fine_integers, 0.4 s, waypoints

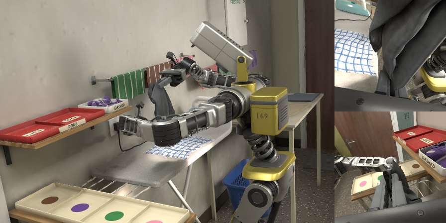R 336 190 1245, 15 95 -26, 99 -16 0, 8. L 314 209 1068, -24 -91 -33, -97 21 11, 4. Base. Camera -568 1483 1513, 55 -80 -24, -84 -54 -10
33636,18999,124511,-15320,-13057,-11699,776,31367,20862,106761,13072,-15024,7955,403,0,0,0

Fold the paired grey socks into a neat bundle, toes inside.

34425,18273,123668,-15301,-13083,-11697,607,30020,22576,109076,14209,-12740,6007,0,1,-1,-5
